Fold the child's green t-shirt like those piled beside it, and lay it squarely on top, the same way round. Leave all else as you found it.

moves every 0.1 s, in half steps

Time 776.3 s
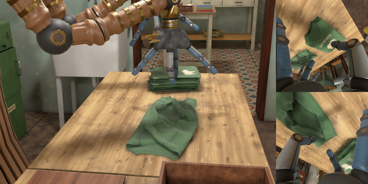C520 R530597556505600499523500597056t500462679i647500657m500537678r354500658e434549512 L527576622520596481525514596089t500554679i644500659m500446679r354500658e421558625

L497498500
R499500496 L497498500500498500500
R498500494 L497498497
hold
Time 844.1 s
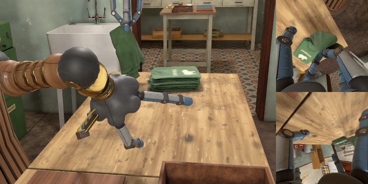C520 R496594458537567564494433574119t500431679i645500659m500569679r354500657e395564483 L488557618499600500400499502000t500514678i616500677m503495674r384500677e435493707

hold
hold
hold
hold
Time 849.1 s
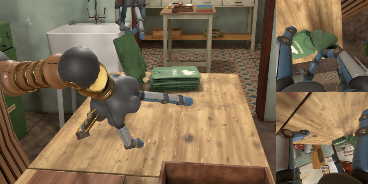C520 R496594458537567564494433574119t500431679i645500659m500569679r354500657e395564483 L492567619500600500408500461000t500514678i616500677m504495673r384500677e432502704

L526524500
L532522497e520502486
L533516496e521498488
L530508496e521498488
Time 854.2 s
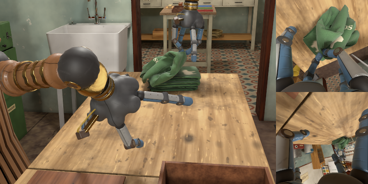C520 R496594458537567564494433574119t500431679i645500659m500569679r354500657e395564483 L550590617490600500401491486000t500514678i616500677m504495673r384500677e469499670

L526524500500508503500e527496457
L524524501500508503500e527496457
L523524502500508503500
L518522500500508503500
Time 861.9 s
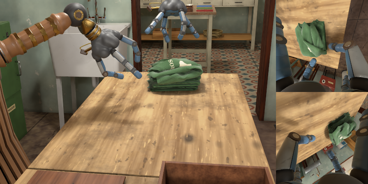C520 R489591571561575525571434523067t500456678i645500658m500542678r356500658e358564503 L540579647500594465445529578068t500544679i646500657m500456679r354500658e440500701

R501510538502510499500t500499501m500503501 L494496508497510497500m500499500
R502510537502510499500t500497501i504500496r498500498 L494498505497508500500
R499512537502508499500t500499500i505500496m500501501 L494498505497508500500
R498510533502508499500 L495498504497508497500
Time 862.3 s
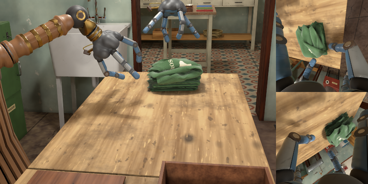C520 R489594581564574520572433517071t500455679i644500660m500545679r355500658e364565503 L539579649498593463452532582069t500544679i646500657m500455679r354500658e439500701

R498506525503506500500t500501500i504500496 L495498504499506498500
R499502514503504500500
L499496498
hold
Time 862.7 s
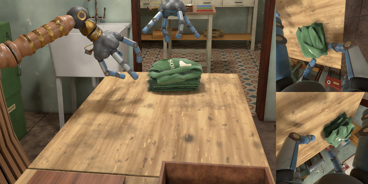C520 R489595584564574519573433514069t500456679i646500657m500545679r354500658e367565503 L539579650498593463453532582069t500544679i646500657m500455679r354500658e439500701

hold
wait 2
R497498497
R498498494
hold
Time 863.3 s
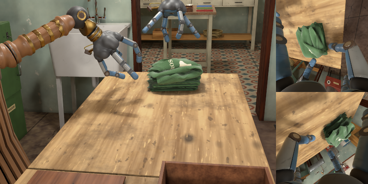C520 R489595584564574519573433514069t500456679i646500657m500545679r354500658e367565503 L539579650498593463453532582069t500544679i646500657m500455679r354500658e439500701

hold
hold
L495498491500504497500m500501499
L493496482503506495500
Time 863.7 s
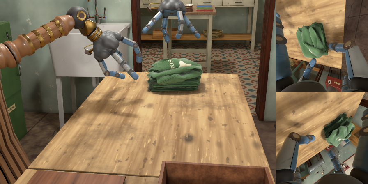C520 R489595584564574520573433514069t500456679i646500657m500545679r354500658e367565503 L538579649498593463455532583068t500544679i646500657m500456679r354500658e439500701

L491496476505506493500t500497499i499500501m500506498r501500501
L490496472503508495500t500498500i499500500m500501500r500500499
L490500469503510495500t500496499i499500501m500505499r501500500
L492500468504510492500t500491497i495500504m500513496r503500503
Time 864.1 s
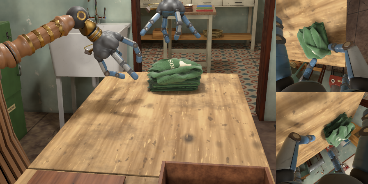C520 R489595584564574520573433514069t500456679i646500657m500545679r354500658e367565503 L537579644500594466461532586063t500542678i645500658m500459678r357500661e438501701

L489500468505510491500t500500501i501500499m500500501r497500497e503498500
L488500466505512491500t500495499i497500502m500507498r498500498
L486502465505512491500t500503502i503500497m500496503r496500496
L485504463506512492500t500499500i501500499m500502500r498500499
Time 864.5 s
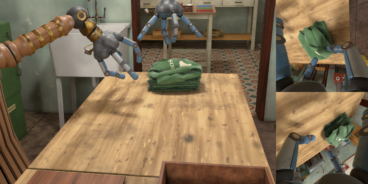C520 R489595584564574520573433514069t500456679i646500657m500545679r354500658e367565503 L535580636505595470472530591053t500538678i644500659m500465678r356500659e437501702

L485504463506512492500t500493497i496500503m500511496r504500503
L485504463505512491500t500497501i502500499m500500501r499500499
L487506462505512491500t500498499i501500500m500503499r499500499
L487506462507514489500t500504502i503500497m500495503r494500495e506500495
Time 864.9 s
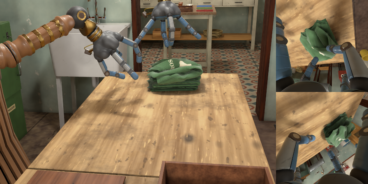C520 R489595584564574519573433514069t500456679i646500657m500545679r354500658e367565503 L532581628509596474483527595045t500534677i645500659m500469677r358500661e437502701

L485508460507514489500t500500501i501500499m500499501e509500495
L484512459508512491500t500494498i497500502m500508497r500500499e508504494
L483518457508512491500t500497501i501500499m500501501r498500498
L483522457506512492500t500498499i500500501m500503499r499500499
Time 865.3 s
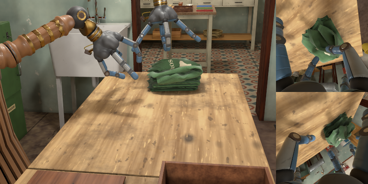C520 R489595584564574520573433514069t500456679i646500657m500545679r354500658e367565503 L529585620513597478495523597041t500531678i644500659m500471677r358500661e439503700

L482528463508510494500t500492497i496500504m500512495r499500499
L484532471508510494500t500500501i501500500m500499500r496500496
L492532484505508493500t500495498i499500501m500507497r498500498
L495530494t500504503i503500497m500492505r495500495
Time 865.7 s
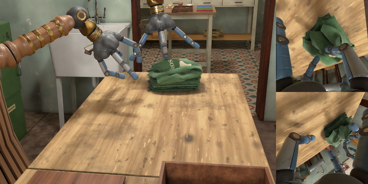C520 R489595584564574520573433514069t500456679i646500657m500545679r354500658e367565503 L527592615516597482502518598031t500527676i644500660m500476675r359500662e440506697

L497530497502502499500t500499499i501500499m500501500r496500497
L500530497t500504502i502500498m500493503r495500495
L499528496i504500496
L496522495i504500496
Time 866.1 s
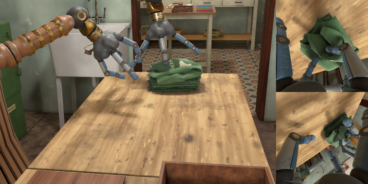C520 R489595584564574520573433514069t500456679i646500657m500545679r354500658e367565503 L527599614516597482503518598041t500531678i643500660m500470678r355500658e440509695

L496510498m500498501
Li504500496
hold
Lt500498500i503500497m500502500
Lt500496500m500504500
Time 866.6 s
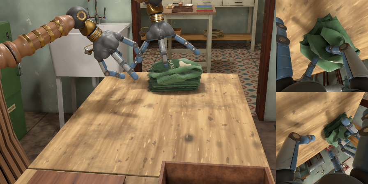C520 R489595584564574520573433514069t500456679i646500657m500545679r354500658e367565503 L527600615516597482503518598041t500531679i643500660m500469679r354500657e439510695

Lt500496500m500505500
Lt500496500m500505500
Lt500494497i503500498m500509496r502500502
Lt500499500i504500496m500502500r499500500
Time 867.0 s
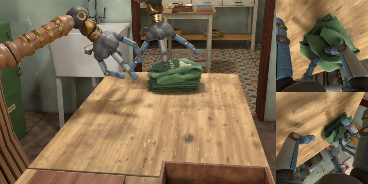C520 R489595584564574520573433514069t500456679i646500657m500545679r354500658e367565503 L527600615516597482503518598029t500525678i643500661m500476678r355500658e439510695

Lt500495498i502500498m500508496r501500502
Lt500487493i496500503m500519489r507500506
Lt500478487i492500506m500531479
Li492500506m500524483r509500507
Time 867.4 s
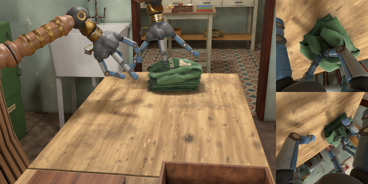C520 R489595584564574520573433514069t500456679i646500657m500545679r354500658e367565503 L527600615516597482503518598001t500513672i641500662m500492669r363500665e439510695

Lt500489493i492500506m500516489r505500504
Li492500505r503500502
Lt500489493i492500505m500517489r502500501
Lt500487492i492500505m500517489
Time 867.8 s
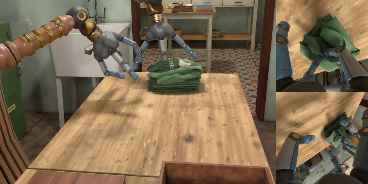C520 R489595584564574520573433514069t500456679i646500657m500545679r354500658e367565503 L527600615516597482503518598001t500513672i632500668m500493669r369500670e439510695

Lt500485492i492500505m500518489r504500502
Lt500483491i492500504m500519488r505500503
Lt500482490i492500504m500520487r506500503
Lt500482489i493500504m500522486r505500503
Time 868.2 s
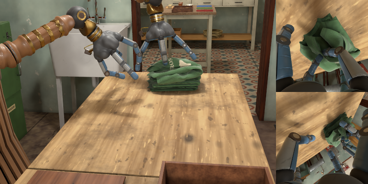C520 R489595584564574520573433514069t500456679i646500657m500545679r354500658e367565503 L527600615516597482503518598000t500513675i622500674m500493671r374500672e439510695

Lt500481488i495500503m500523484r504500502
Lr504500502
Li498500501m500524482
L498494504497500500500t500481487r503500501
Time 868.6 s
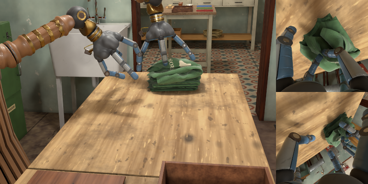C520 R489595584564574520573433514069t500456679i646500657m500545679r354500658e367565503 L527600615516597482503518598000t500512676i616500677m500493673r380500676e439510695

L499490511493500501500e489494512
L498486517490500500500r503500501e484492516
L500486518490500500500r503500501
L500486518489502499500
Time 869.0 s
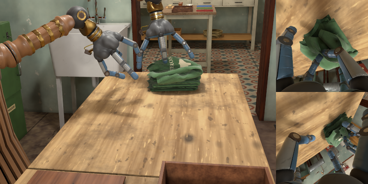C520 R489595584564574520573433514069t500456679i646500657m500545679r354500658e367565503 L527598618516596476502524597000t500512676i616500677m500493673r384500677e436509698

L501486520487502500500
L501488520487500500500
L499492521486500501500
L501496523486502501500
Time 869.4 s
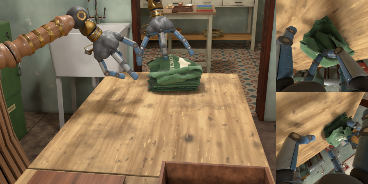C520 R489595584564574520573433514069t500456679i646500657m500545679r354500658e367565503 L528596622515593466503534594000t500512676i616500677m500493673r385500677e430510701

L505496525484502500500
L505500525484502500500
L503504526486502501500
L505504525486502501500e492508499
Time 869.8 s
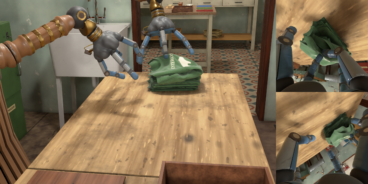C520 R489595584564574520573433514069t500456679i646500657m500545679r354500658e367565503 L529596628514588455504544590000t500512676i616500677m500493673r385500677e426512701

L506502526486500501500
L506504526486500501500
L505504525486502501500
L502504522487502500500
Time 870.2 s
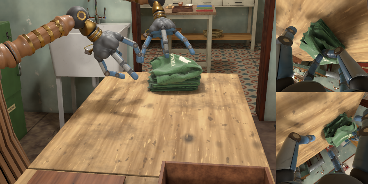C520 R489595584564574520573433514069t500456679i646500657m500545679r354500658e367565503 L531597634512583446505554584000t500512676i616500677m500492673r385500677e424515700

L501506517487500500500
L501506517488500502500
L500508516490500503500
L500510510491502502500
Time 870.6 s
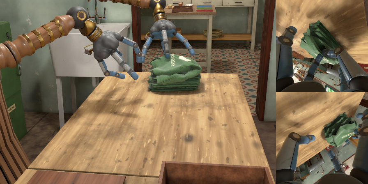C520 R489595584564574520573433514069t500456679i646500657m500545679r354500658e367565503 L531598637511578439504561579000t500512676i616500677m500492673r385500677e424518698

L499508508493502501500
L499504506
hold
hold
hold
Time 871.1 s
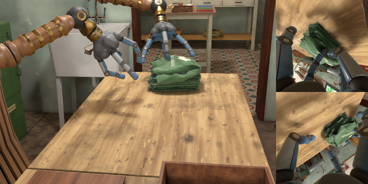C520 R489595584564574520573433514069t500456679i646500657m500545679r354500658e367565503 L532600639510576435504565576000t500512676i616500677m500492673r385500677e424519697

hold
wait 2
R505500493499494498500
R511500485499490498500m500499500
R514500483499488498500
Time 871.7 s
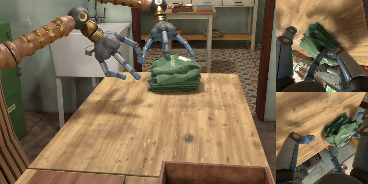C520 R491595583564574521572433517069t500456679i646500657m500544679r354500658e366565503 L532600639510576435504564576000t500512676i616500677m500492673r385500677e424519697

R517500483500486497500t500501500
R519502485500484497500m500499500
R520502483500484497500
R521502485500482497500t500504499i498500502m500494499r502500502
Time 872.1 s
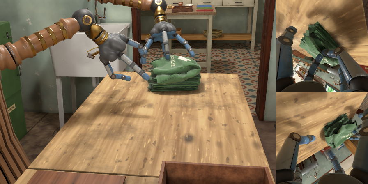C520 R495596580562573528568432526067t500457679i646500657m500543679r354500658e366565503 L532600639510576435504564576000t500512676i616500677m500492673r385500677e424519697

R521504485499480496500t500501500i500500501m500499500r499500500
R524508485499480496500t500504499i498500502m500495499r501500501
R525508490500480497500t500499500i500500499m500501500r500500499
R524508491499478498500t500500501m500501500
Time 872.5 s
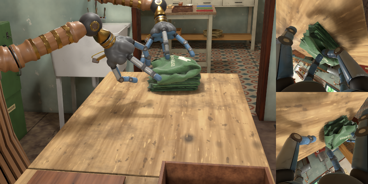C520 R500597578560572536562430535060t500460678i644500659m500540678r355500659e369566502 L532600639510576435504564576000t500512676i616500677m500492673r385500677e424519697

R522508489497478497500t500499500i503500497m500501500
R524508491499478496500t500503499i503500497m500495499r497500497
R523508494500476497500t500502500i505500496m500499500r495500495
R523508494500476497500t500504499i504500497m500495498r495500496
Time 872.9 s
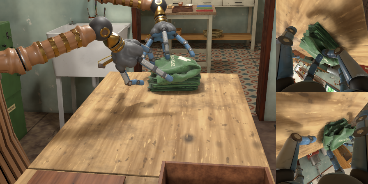C520 R506600576553571546553430548058t500461678i641500662m500538678r360500662e375566501 L532600639510576435504564576000t500512676i616500677m500492673r385500677e424519697

R523510497501478494500t500500501i505500496m500500501r494500495
R522514498501478494500t500501500i502500498m500498500r495500496
R520516502499478493500t500505498i498500502m500493498r501500500
R521518506501480492500t500501500i501500499m500499500r499500499
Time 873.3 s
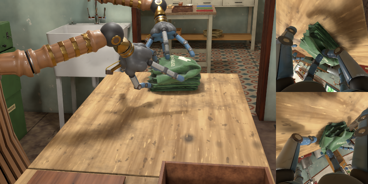C520 R511603577547569555540428556053t500463678i643500660m500535678r357500660e381566500 L532600639510576436504564576000t500512676i616500677m500492673r385500677e424519697

R519518510502480493500t500498501m500502501
R519518513501480494500t500498502r497500497
R518518516501482494500r496500496
R518516516501482494500t500503499i499500501m500496499r497500497
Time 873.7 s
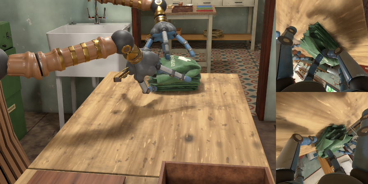C520 R516607581542566562528426561055t500462679i645500658m500537678r359500662e389565499 L532600639510576436504564576000t500512676i616500677m500493673r385500677e424519697

R517512514501484494500t500501499i500500499m500501500r495500495
R517508520500490497500t500501500m500500501r495500496
R516506529i501500499
R513506531t500503499i500500501m500495498r497500497
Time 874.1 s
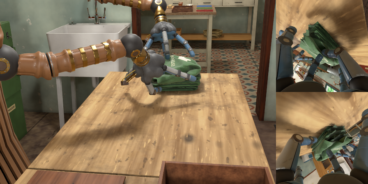C520 R520610585538565565521425563053t500464679i645500658m500536679r358500661e397564499 L532600639510576436504564576000t500512676i616500677m500493673r385500677e424519697

R512506527t500501500i501500500m500499500r496500496
R506504516
Rt500499501r497500497
Rr497500497
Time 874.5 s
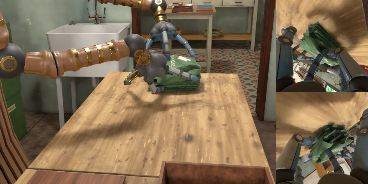C520 R522611590538565565521425563051t500465679i646500658m500535679r358500661e400564500 L532600639510576435504564576000t500512676i616500677m500493673r385500677e424519697

hold
Rt500503500m500497500r495500496
R499496498t500503499m500496499
Rt500510496i497500503m500486494r499500499
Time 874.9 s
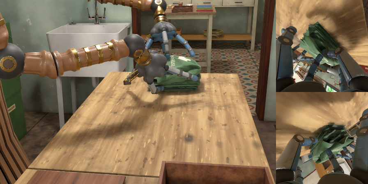C520 R522611590538565565521425563047t500467679i646500658m500533679r356500659e400564500 L532600639510576435504564576000t500512676i616500677m500493673r385500677e424519697

R498494501t500505500i500500499m500496500r498500498
R498494501t500505501i501500499m500496502
R500492503t500507502i502500498m500494503
R501490504t500504499i499500501m500494498r501500501
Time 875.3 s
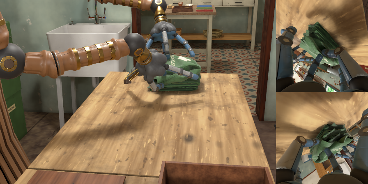C520 R522610590538565565521425563034t500473679i646500658m500527679r354500658e400564500 L532600639510576435504564576000t500512676i616500677m500493673r385500677e424519697

R501490504t500501500i499500500m500498500r500500499
R500492503t500504500i501500500m500496500
R500492503t500510501m500491501r499500499
R501492504t500504500m500495500
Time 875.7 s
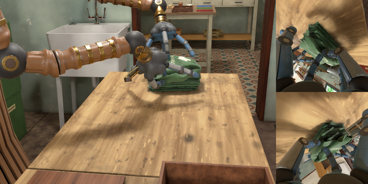C520 R523608592538565565521425563019t500481679i646500657m500519679r354500657e401563500 L532600639510576435504564576000t500512676i616500677m500493673r385500677e424519697

R501494504t500505500m500494500
R500494503t500505500m500495500
Rm500495500
Rt500506500m500494500
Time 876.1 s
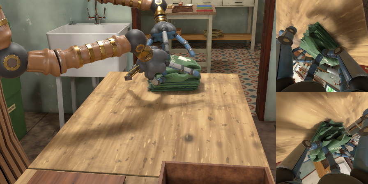C520 R523608593538565565521425563007t500487679i646500657m500514679r354500657e402563500 L532600639510576435504564576000t500512676i616500677m500493673r385500677e424519697

Rt500506500m500494500
Rt500506499m500493500
Rt500508500m500491500
Rt500510498i499500501m500487496
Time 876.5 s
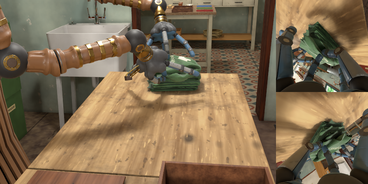C520 R523607593538565565521425563000t500491682i646500657m500511683r354500657e402563500 L532600639510576435504564576000t500512676i616500677m500493673r385500677e424519697

Rt500519489i495500505m500472485r505500505
Rt500529480i492500506m500456472r507500506
Rt500532476i492500506m500451465r508500506
Ri492500506r510500508
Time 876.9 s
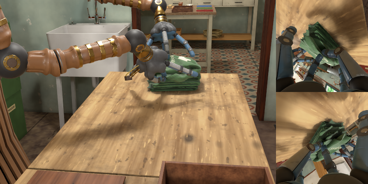C520 R523607593538565565521425563000t500489683i638500664m500507682r363500665e402563500 L532600639510576435504564576000t500512676i616500677m500493673r385500677e424519697

Ri492500506r506500504
R497498500i492500505m500455467r503500502
R497492503497500500500i492500505r502500501 L499496498
R497488505496500501500i492500505 L498496501
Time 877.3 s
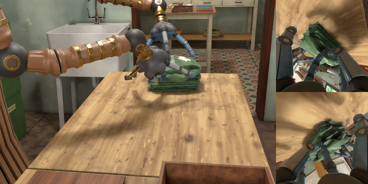C520 R523607593539566565521426563000t500489683i629500670m500507682r373500672e402563500 L532600639510576435504564576000t500512676i616500677m500493673r385500677e424519697

R496484508494500502500i492500505
R496484508493500504500i491500505 L498496501
R498484510493500504500r496500497 L500496503e508492501
R498486510493500504500i495500502 L500496503
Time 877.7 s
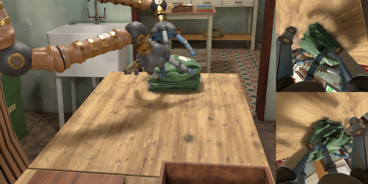C520 R523604595537570561523429567000t500489683i619500676m500506682r376500674e405562501 L532600640510576435504565576000t500512676i616500677m500493673r385500677e424519697

R499488511491502502500i497500501 L500496503
R497490513490502503500i497500501 L497496503
R497492515491500505500
R498492517491500505500 L497496503
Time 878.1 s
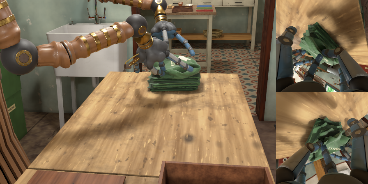C520 R523603598536574556525434571000t500489683i616500677m500506682r377500675e410561503 L532600641510576435504564576000t500512676i616500677m500493673r385500677e424518698

R497494518490500503500 L497496503
R498494517490500503500 L497496503
R497496515491500505500 L498496501
R497498515491500505500 L500496503
